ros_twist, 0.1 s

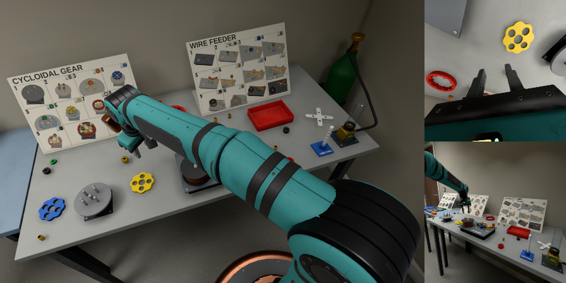R 566 339 111, 16 8 -98, -71 70 -6, 41. Camera 16 186 734, 64 -10 -76, -22 -97 -6

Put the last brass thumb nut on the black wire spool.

twist: {linear: {x: 0.104, y: 0.187, z: -0.071}, angular: {x: -0.24, y: 0.30, z: 0.49}}
gripper: {position: 0.041}
